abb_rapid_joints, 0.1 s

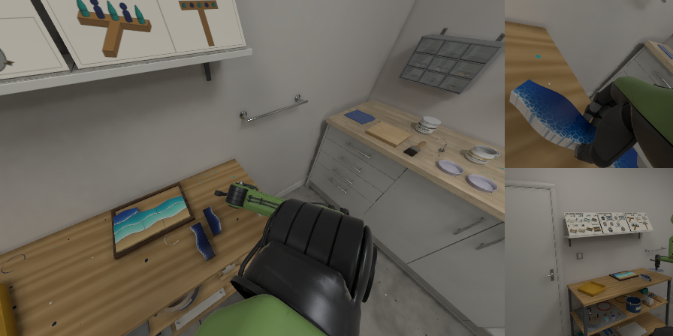R joints -14 38 119 -101 92, 341 -412 929, 1 0 -100, 16 -99 0, 30, tips 15 24 124, 23 69 126, 7 67 125, -10 43 56. Torso joints 829. Base. Head -57 46. Camera 93 -69 1586, 38 -59 -72, -84 -54 0
MoveAbsJ [-14.3,38.2,118.5,-101.4,91.7], vmax, fine, tool0;
g_MoveTo 29.6;
Set_thumb [14.9,23.8,124.3];
Set_index [23.4,69.5,125.8];
Set_middle [6.5,67.3,124.9];
Set_ring [-10.3,43.4,56.0];
Set_torso [829.5];
Set_base [0.0,0.0,0.0];
Set_head [-57.3,45.9];

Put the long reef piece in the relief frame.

MoveAbsJ [-6.5,34.7,113.5,-99.1,83.7], vmax, fine, tool0;
g_MoveTo 14.7;
Set_thumb [19.5,61.7,108.4];
Set_index [21.4,48.3,118.8];
Set_middle [5.4,49.3,116.9];
Set_ring [-10.3,43.5,56.0];
